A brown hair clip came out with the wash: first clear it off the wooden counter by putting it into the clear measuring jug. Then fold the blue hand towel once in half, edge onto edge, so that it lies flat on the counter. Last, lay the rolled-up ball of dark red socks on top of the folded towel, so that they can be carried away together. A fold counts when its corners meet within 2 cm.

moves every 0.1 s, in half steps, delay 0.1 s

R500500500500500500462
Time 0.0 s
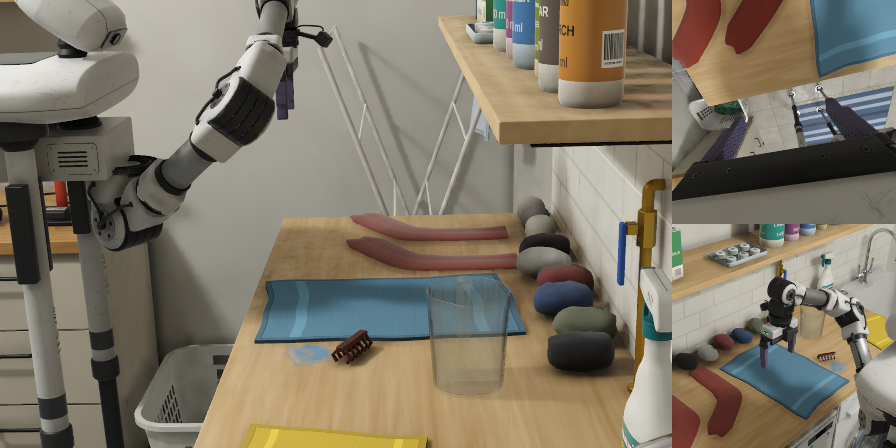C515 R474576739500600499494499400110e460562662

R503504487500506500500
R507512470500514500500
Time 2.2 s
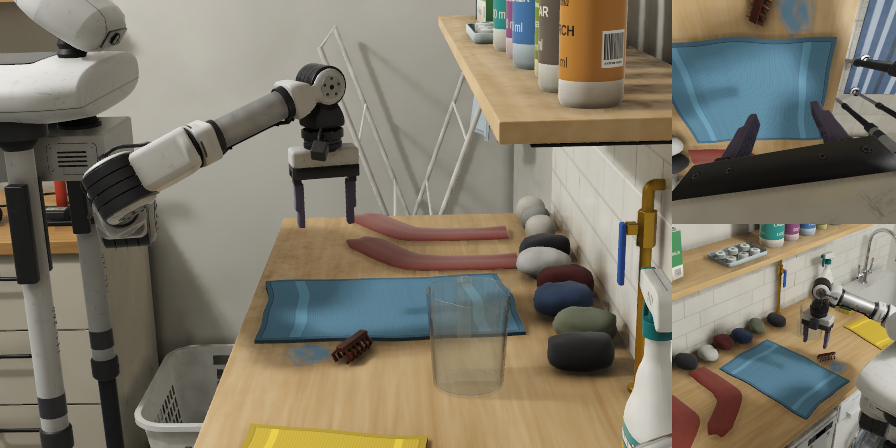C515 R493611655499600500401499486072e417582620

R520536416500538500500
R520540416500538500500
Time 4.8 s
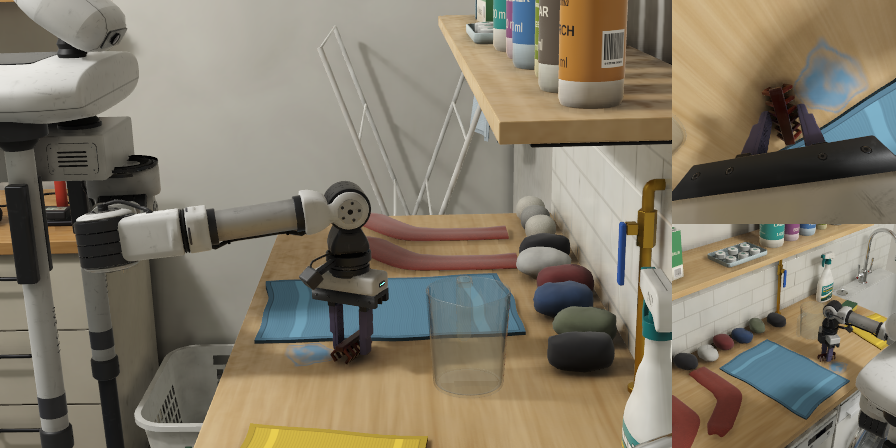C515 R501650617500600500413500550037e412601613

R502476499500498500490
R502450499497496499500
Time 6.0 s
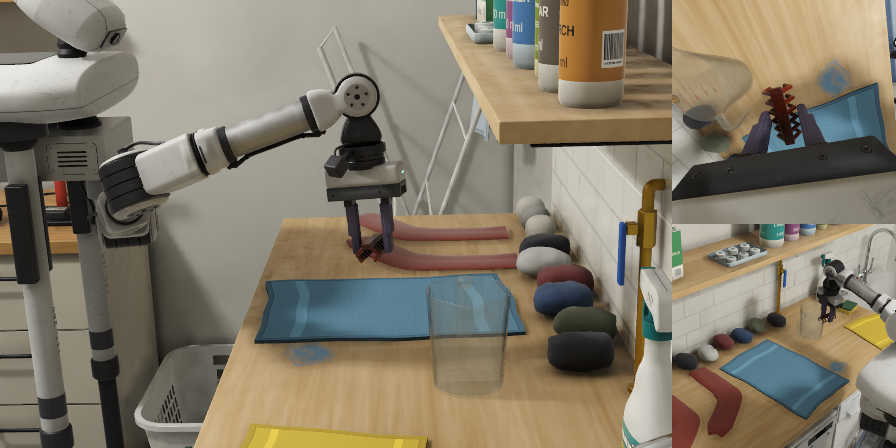C515 R512607609508599489403511523037e422581621

R569496450484466490500
R569500450484468490500
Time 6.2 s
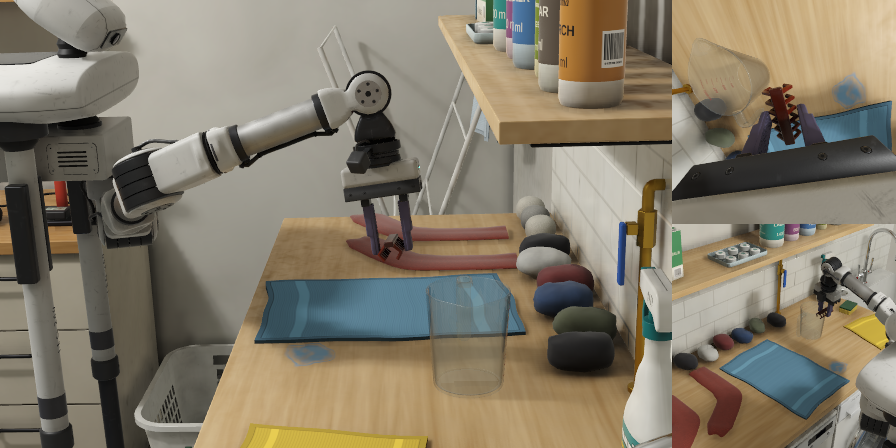C515 R519606604513598484402515510037e427581623

R570502452481468489500
R570504452482468491500
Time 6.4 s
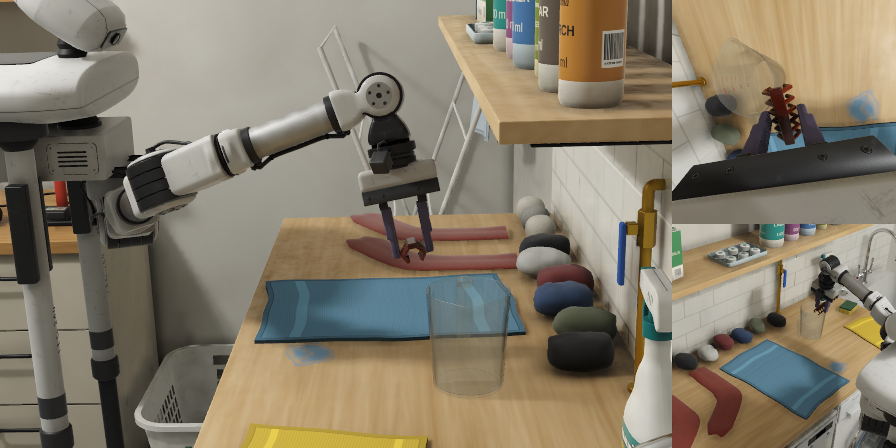C515 R526606598518596481402518498037e432582624

R568504453484468490500
R563506455487470491500
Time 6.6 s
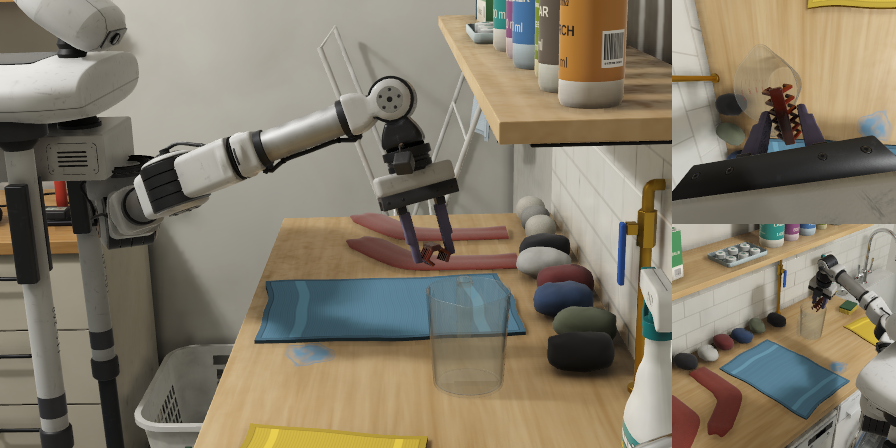C515 R535606592525594477404521482037e439583627

R549504464487476493500
R535504476491484496500
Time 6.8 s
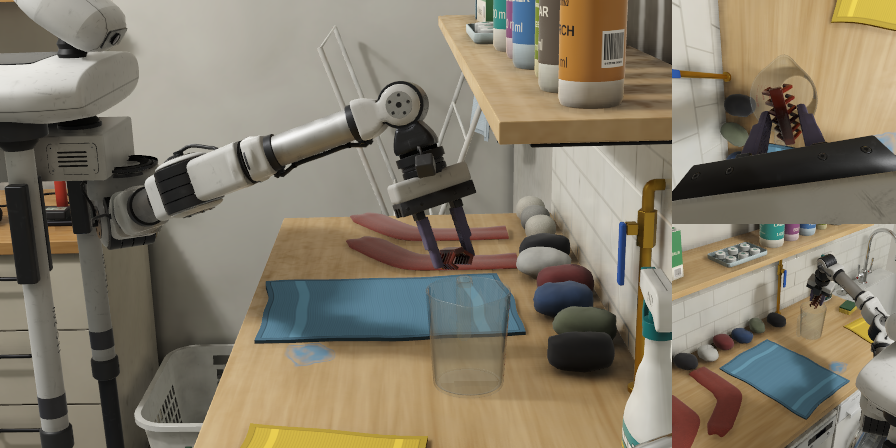C515 R541607588529592476407522472037e443585629

R518502487
R506502495
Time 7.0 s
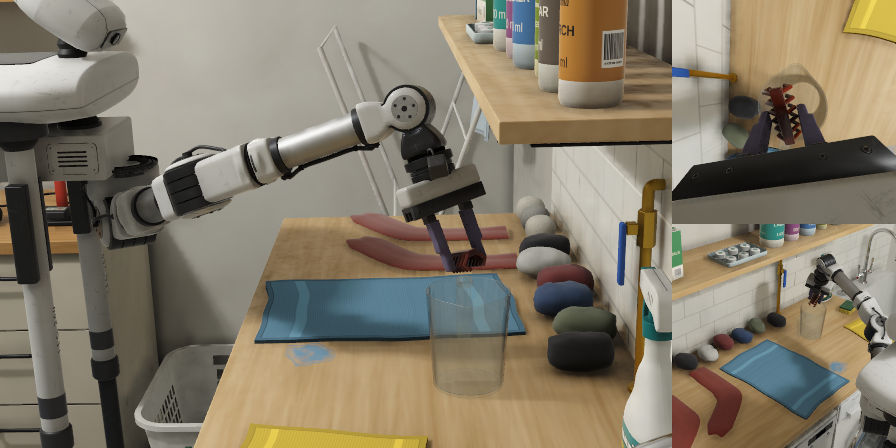C515 R543607587531592475408523469037e445585629

R500500500499500498500
hold
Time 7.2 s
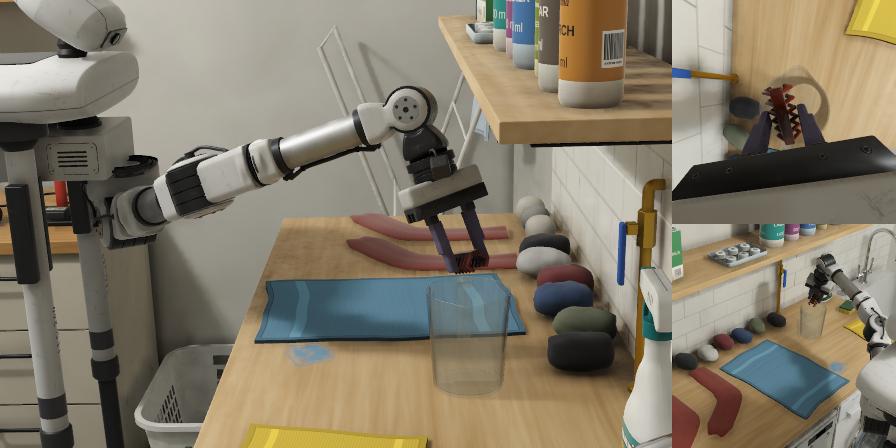C515 R543607586531592475408523469037e446585630

R500500500
R500504500
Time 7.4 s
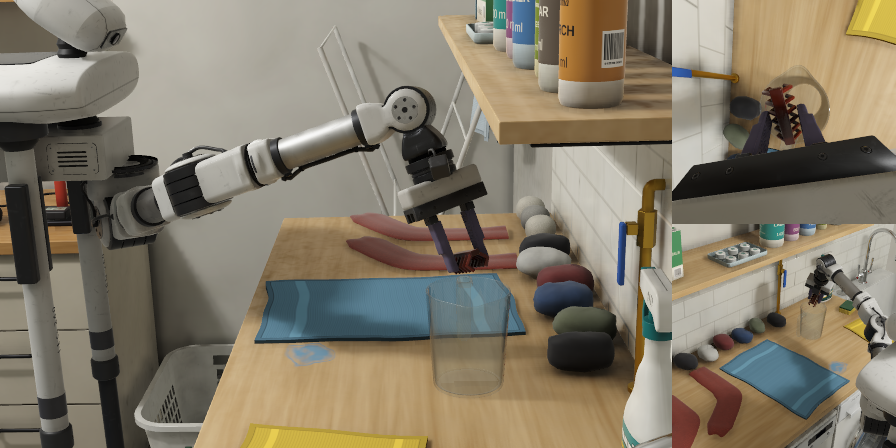C515 R543607586532591475408523468037e445585629

R501522502504500504500
R499544503508500512500
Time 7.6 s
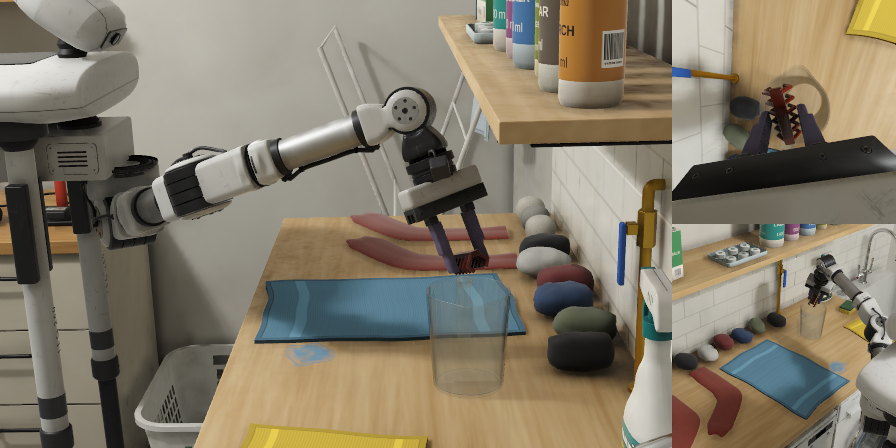C515 R543608587531592475408523468037e445585629

R499560503510500515500
R501566502512500514500
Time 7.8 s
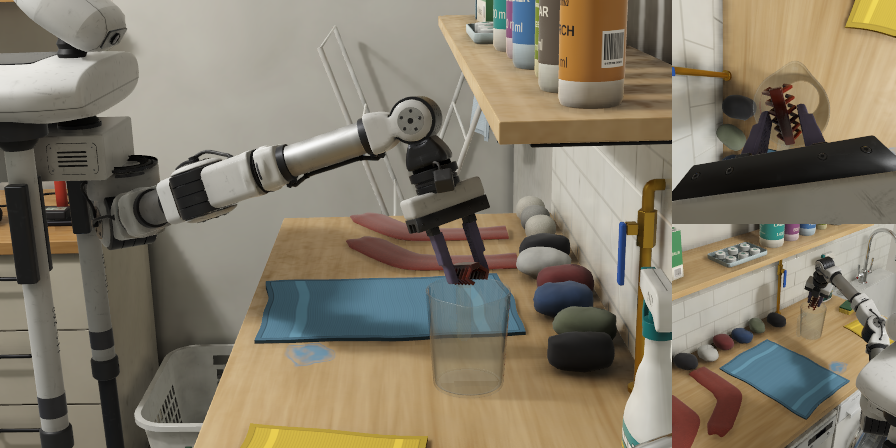C515 R543613587527594478407520469037e447587630

R500566500512500514500
R500564500512500514500
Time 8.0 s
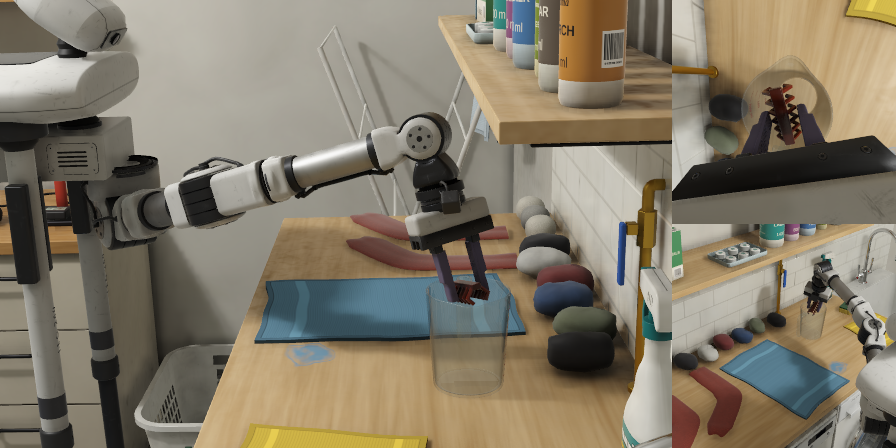C515 R543620587522596483406516470037e450590631

R500558500509500513500
R500548500507500510517
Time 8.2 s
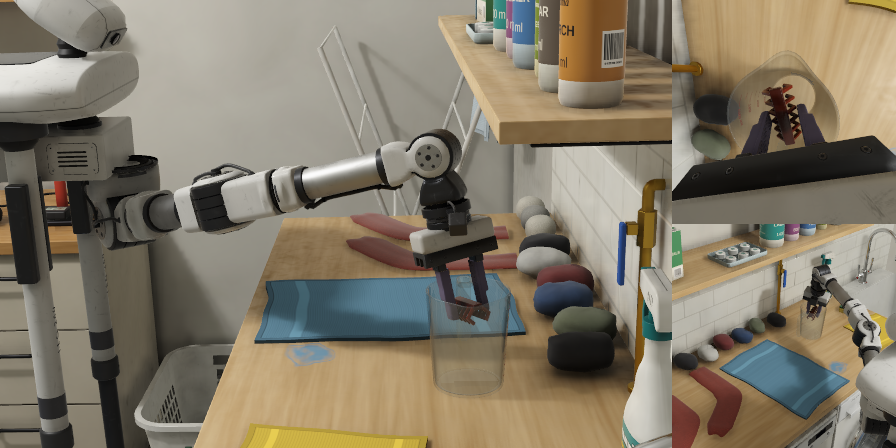C515 R543627587517598487405513471037e454593633

R500530500
R500514500501500502500
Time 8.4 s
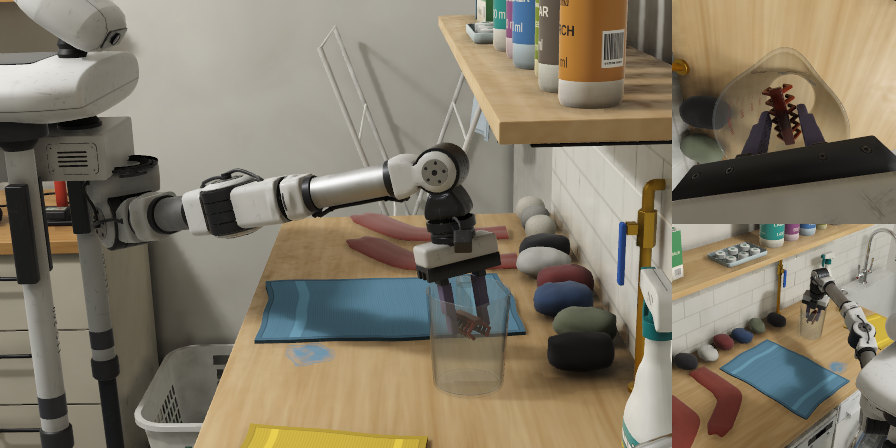C515 R543632587514598489405510471037e458596635

hold
hold
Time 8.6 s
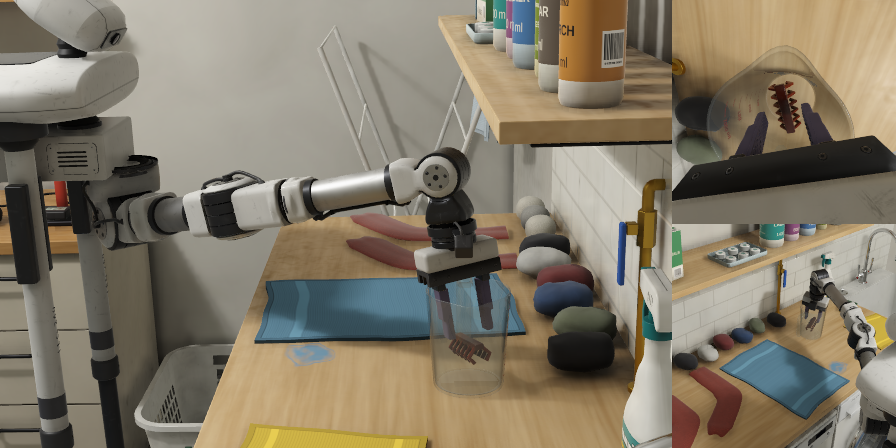C515 R543632587514598489405510471054e458596635

hold
R500500500
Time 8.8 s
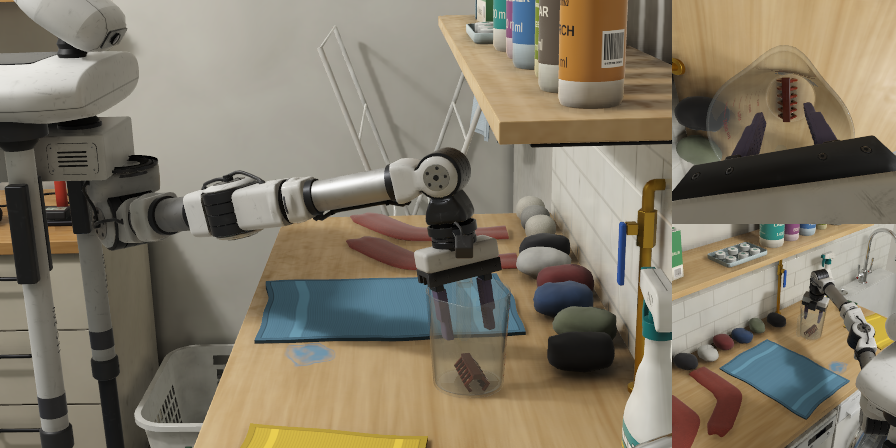C515 R543632587514598489405510471054e458596635

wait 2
R498476501496500496500
R498450501493500490500
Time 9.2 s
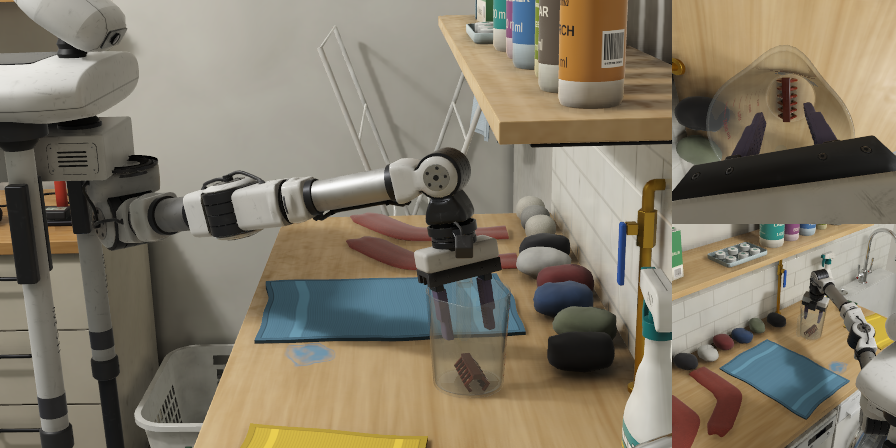C515 R543632587514598489405510471054e458596635

R498426501490500485500
R499414503487498484500
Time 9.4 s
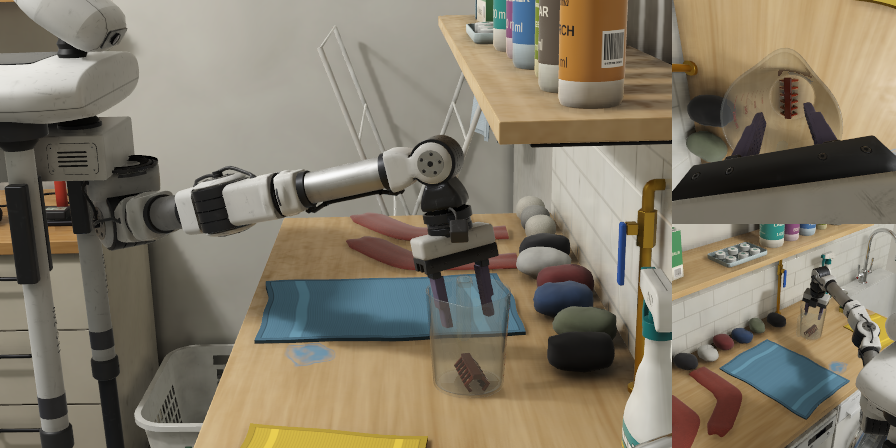C515 R543626587518597485405513470054e454594633

R492410506487498482500
R479414513487496484479
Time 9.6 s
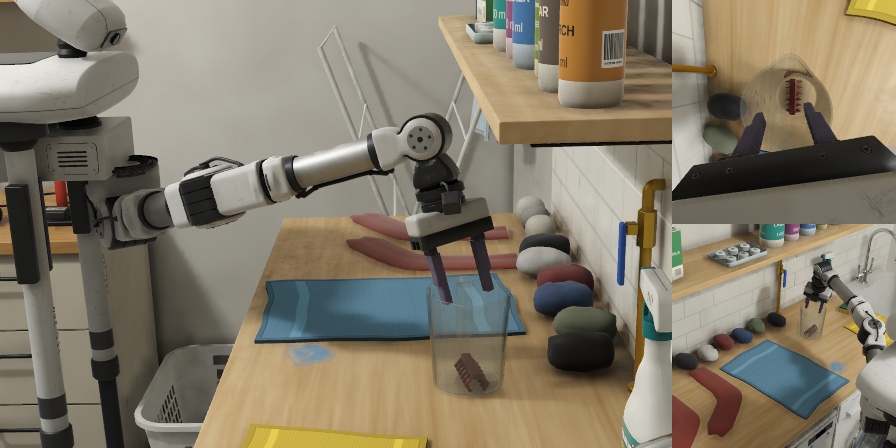C515 R543616587524595481407517469054e450590631

R451438527496492491500
R424468545503486501500
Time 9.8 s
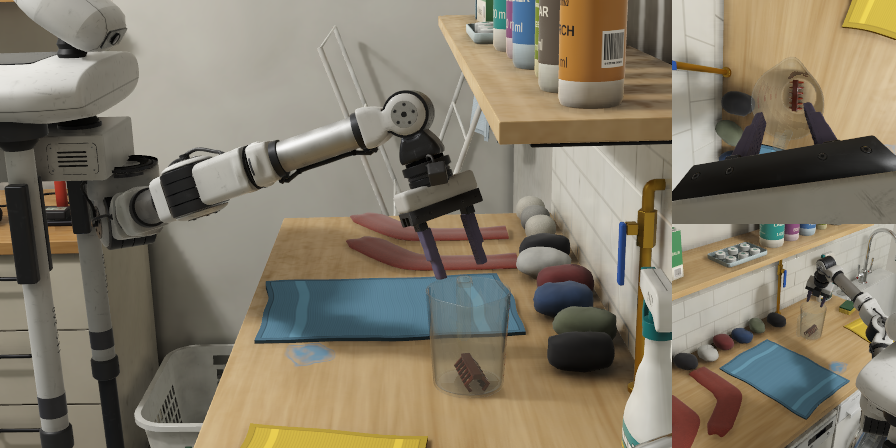C515 R540608589530593477408521466054e444586628

R408490553506484508500
R403504556510482511500
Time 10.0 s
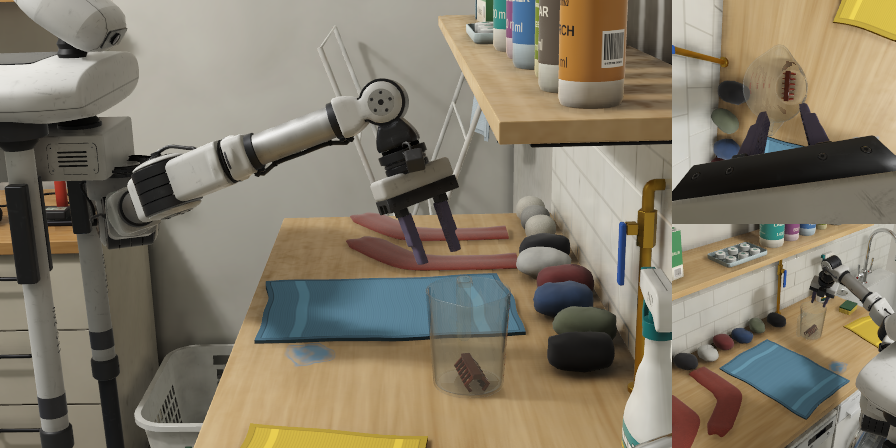C515 R531605594530593479410521462036e434584624

R403518557510482511500
R403528556510482511500
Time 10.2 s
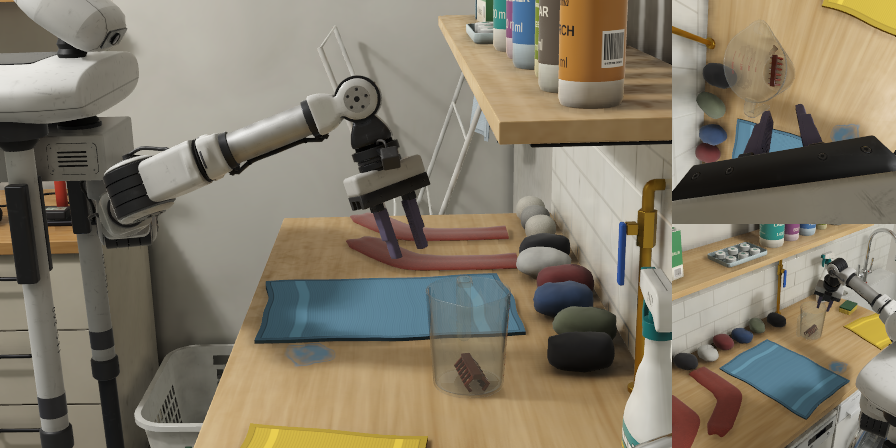C515 R521606601528595484412519457033e424583621

R406538554510484511500
R409546555510484511500
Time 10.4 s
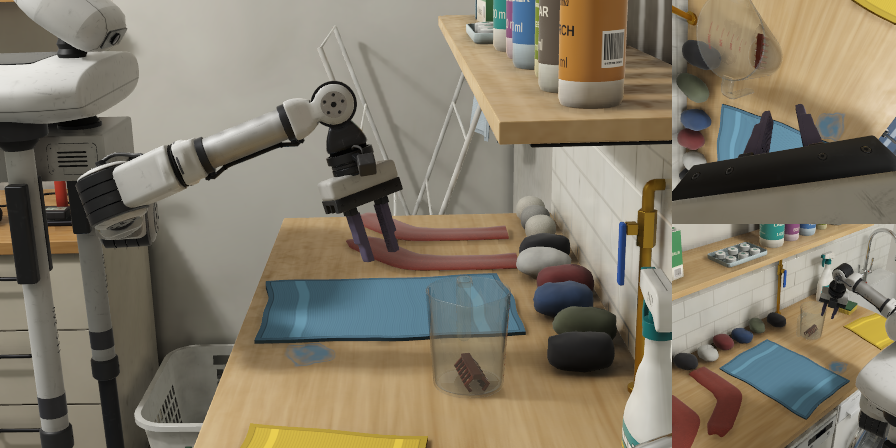C515 R510609607525596488414517452033e414585618

R412552553510484511500
R413556550510484511500
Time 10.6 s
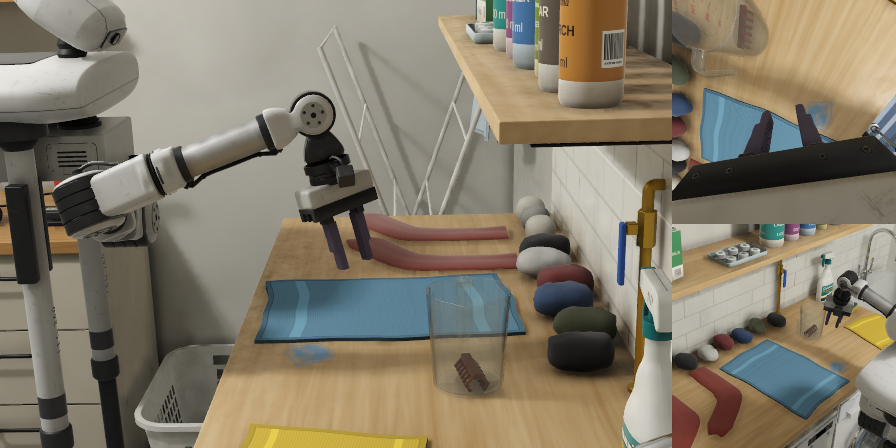C515 R501614612523597492416515447033e405587616

R415560549510484511500
R415560549510484511500
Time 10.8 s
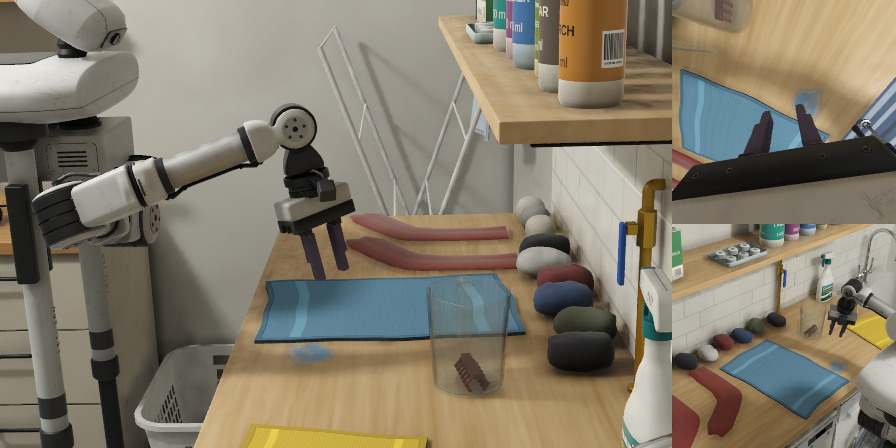C515 R490622619519598497420514442033e394593614

R415560549509484509500
R415558549509484509500
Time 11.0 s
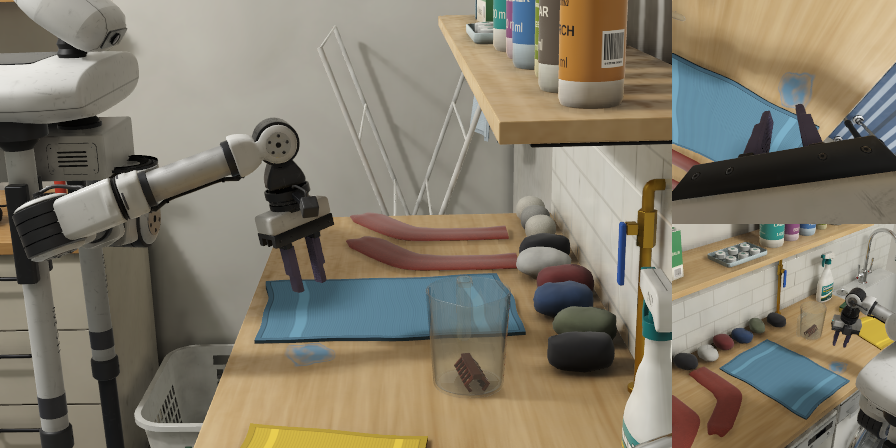C515 R481628624516599501423513438033e386597614

R418556546509486509500
R425552542507486510500
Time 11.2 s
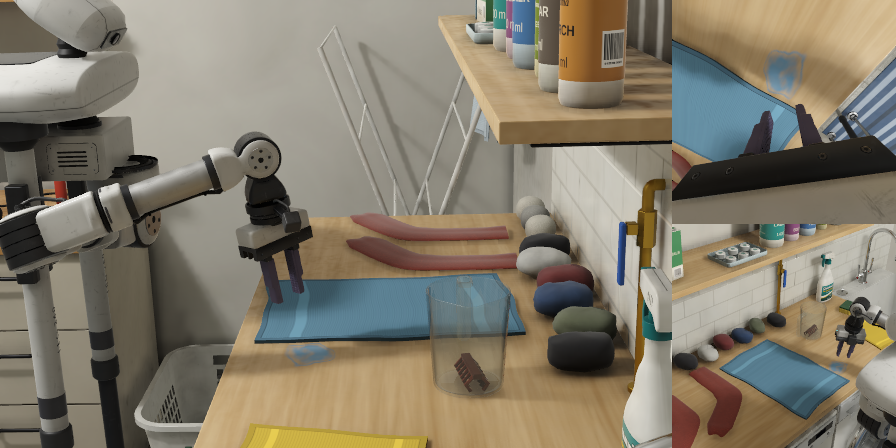C515 R474632628514599504425513435033e383600614

R441542534506488508500
R461528524505492506500
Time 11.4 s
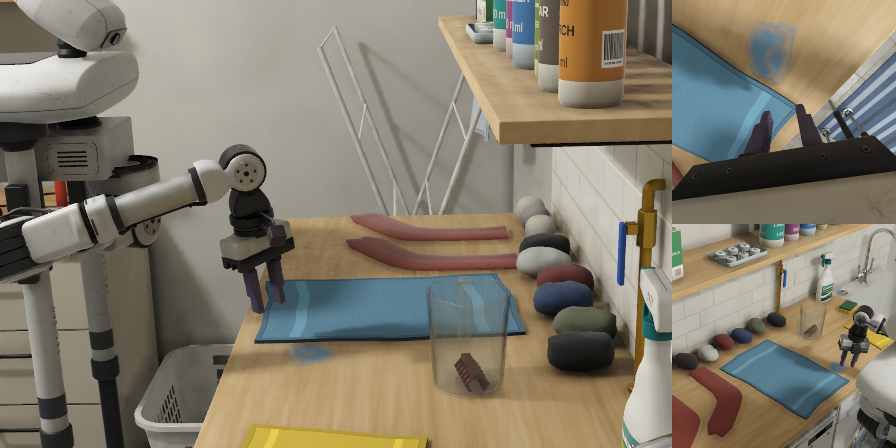C515 R467638633511599506428512432033e376604615

R481514512
R493506504
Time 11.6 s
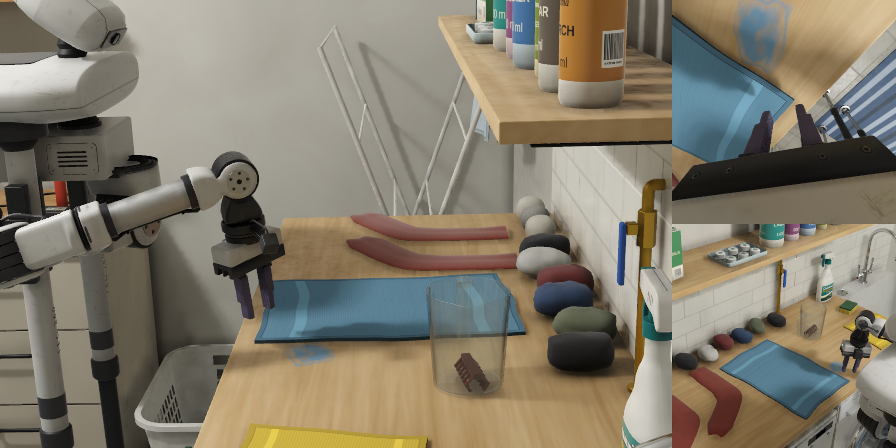C515 R463640635509599508429512430033e373606616

hold
hold
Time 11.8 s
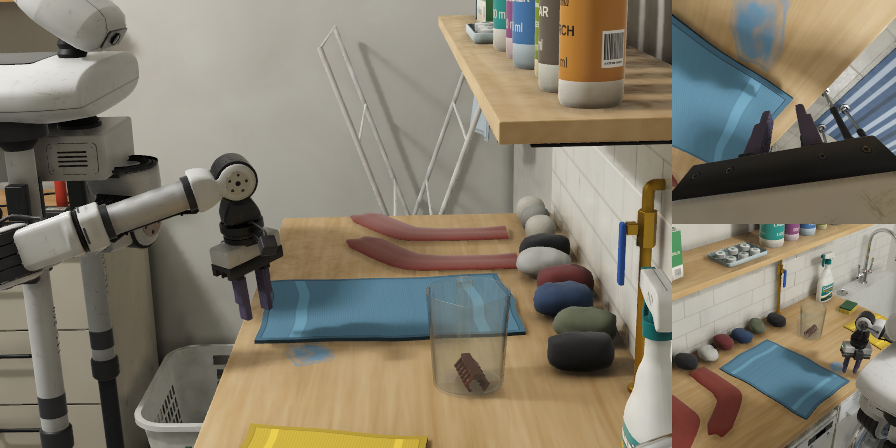C515 R463641635509599508429512431033e373607616

R500516500500504500500
R497534499500506500500
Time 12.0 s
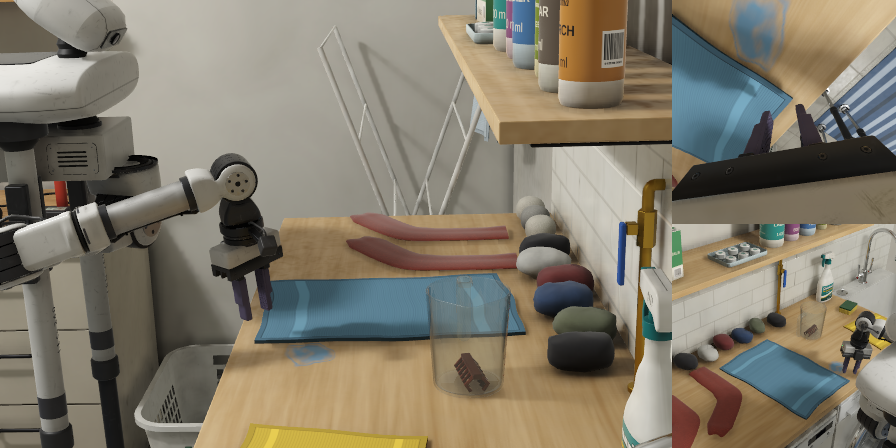C515 R463641635509599508429512431033e373607616

R496544500500506500500
R496544500500506500500
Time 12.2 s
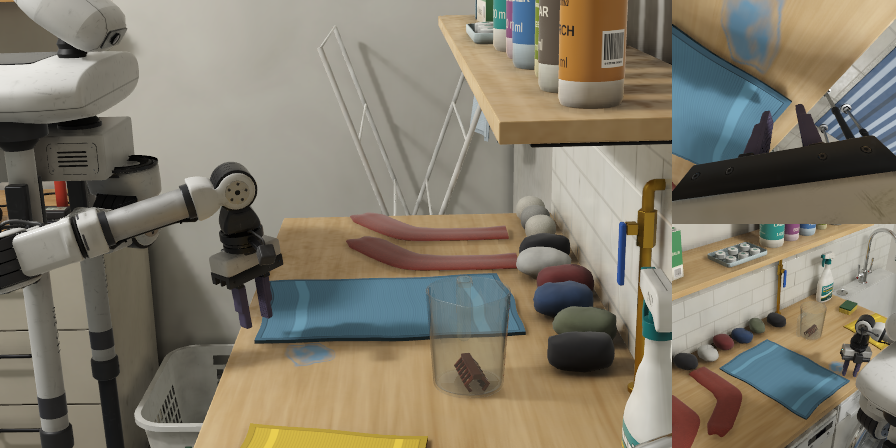C515 R463645635509599508427512433033e372608616

R497538499
R498528501500502500484
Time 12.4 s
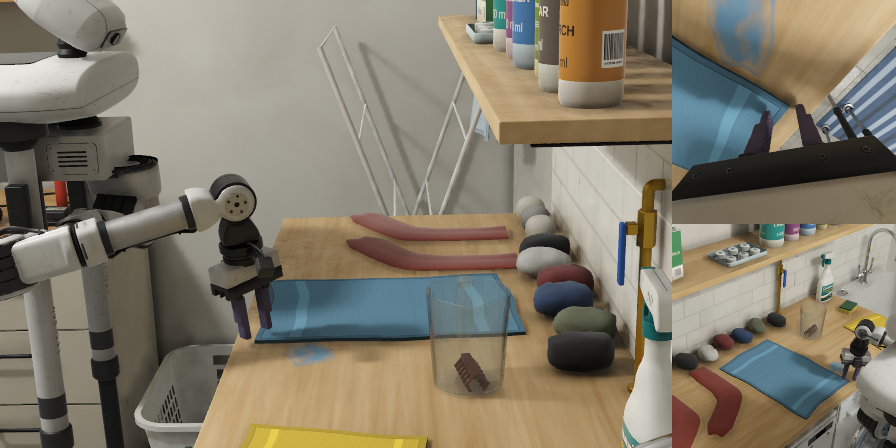C515 R462651635509599508426512434033e370612616

R503518505
R509508509500500500467
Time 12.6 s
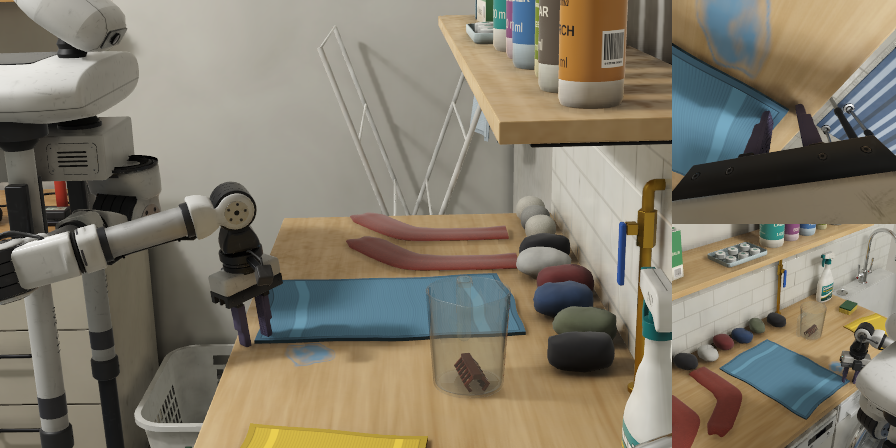C515 R462652635509599508425512434033e370613616

R513508512
R516508514
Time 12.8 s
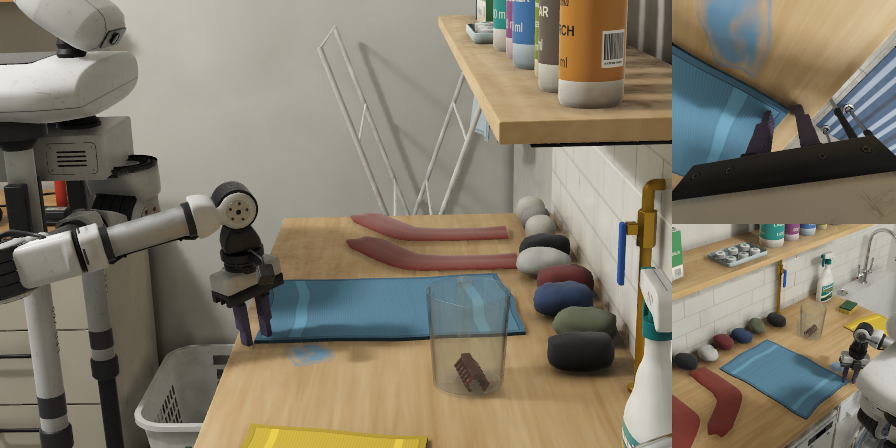C515 R463652636509599507425511434015e372612616

hold
hold
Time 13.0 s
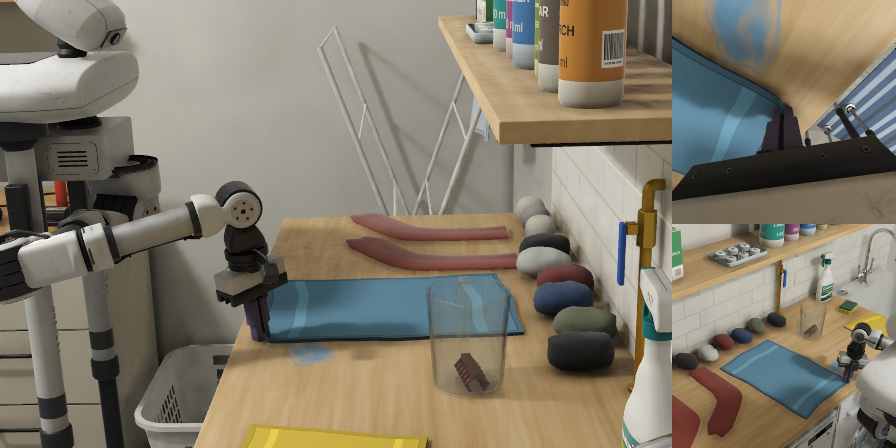C515 R464652637509599508426512434003e372612616

hold
R508486507
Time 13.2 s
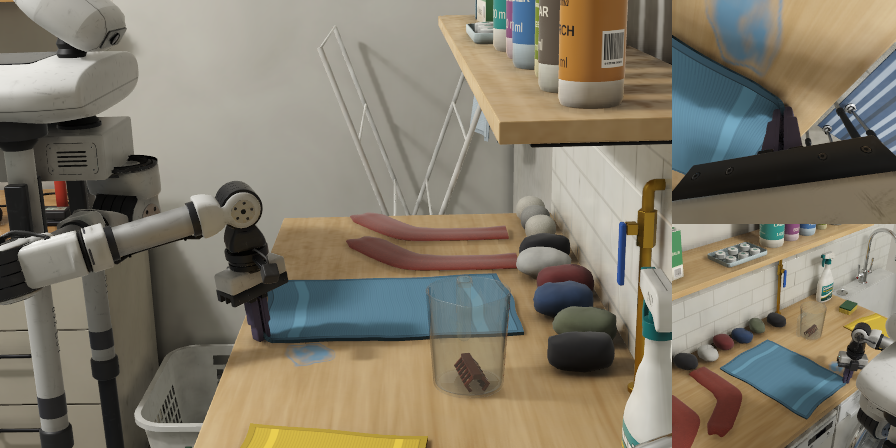C515 R464652637509599508426512434003e373612616

R516464510500502500500
R527438509500506500500
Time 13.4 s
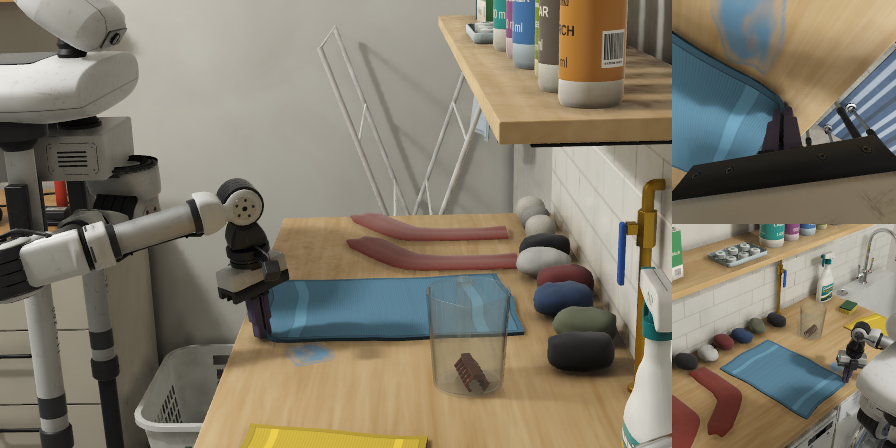C515 R465650638509599508426512434003e373612615

R537420506500512500500
R547410501500516500500
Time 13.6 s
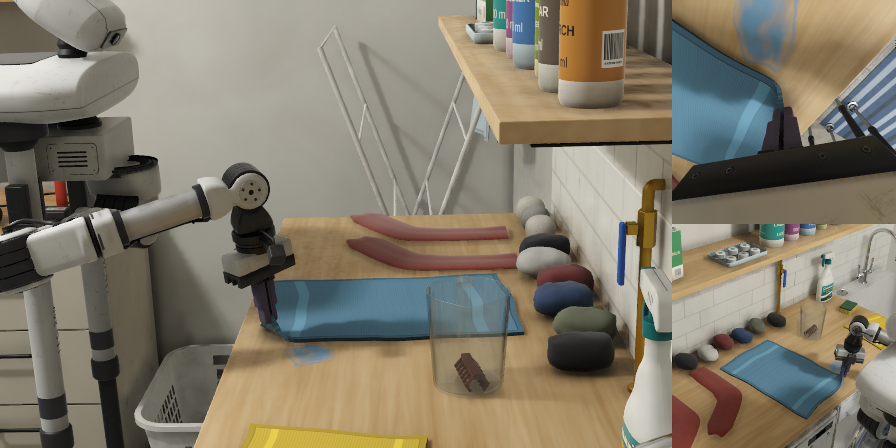C515 R468643639509599508424512437003e377608615

R557410498501520497500
R570418496501526497500
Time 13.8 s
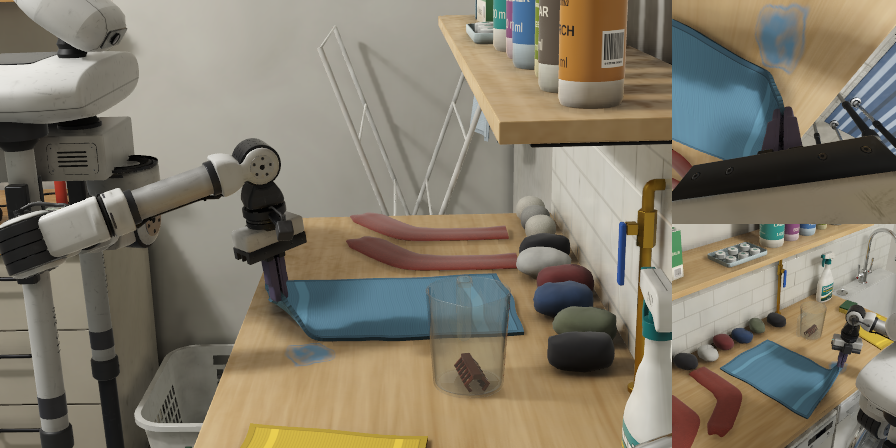C515 R474633638510599507420512442003e382602614

R578428495500530496500
R589438494500534496500
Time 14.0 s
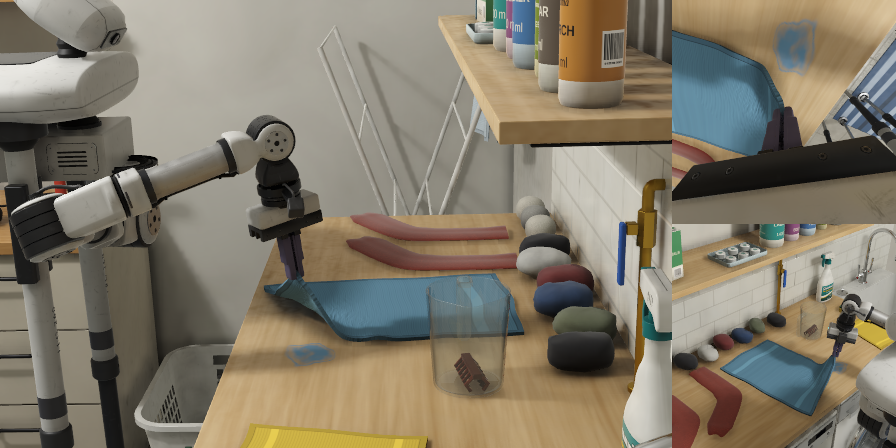C515 R482625638512599506414513450003e389595614

R593446494500536496500
R598458495500536496500
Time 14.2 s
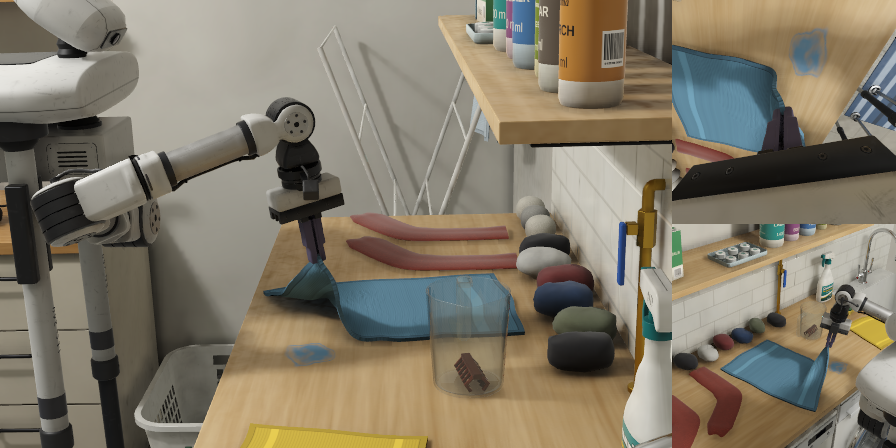C515 R494617637514599504408515465003e402587616

R601468496500536496500e581458524
R603482495500536496500
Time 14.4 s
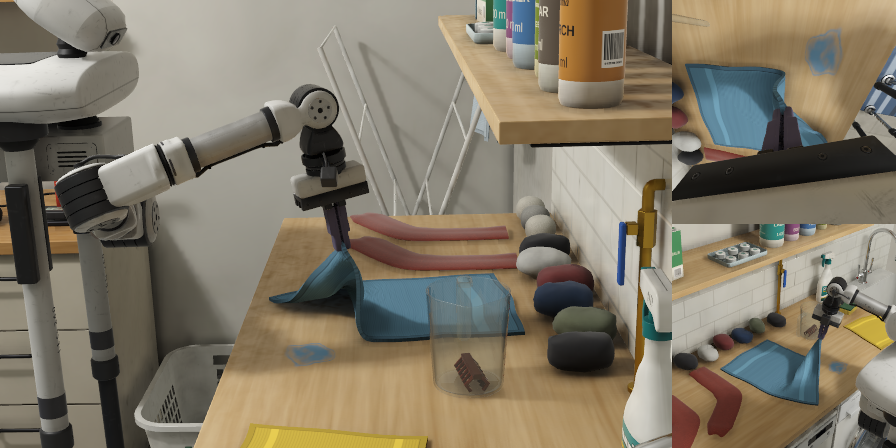C515 R504613637516599503404516477003e411583618

R606494496499538494500
R606508498497538495500
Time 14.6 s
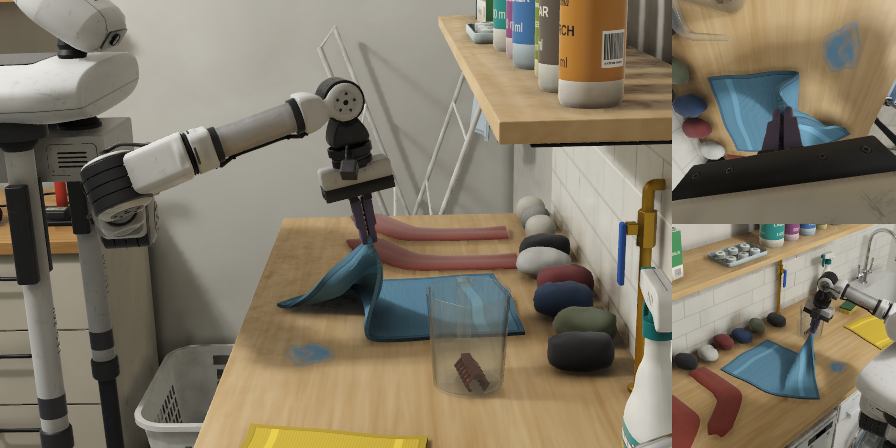C515 R513612636517599501402517487003e416581620

R606516501498538496500e594510527
R606526503500536496500e596528526
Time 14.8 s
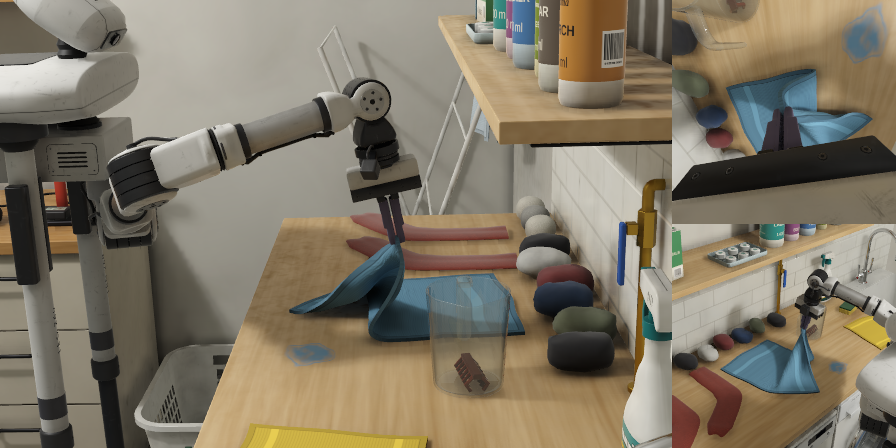C515 R527613636519598497402519504003e430581624

R605536503500534496500e592528532
R597540503500534496500
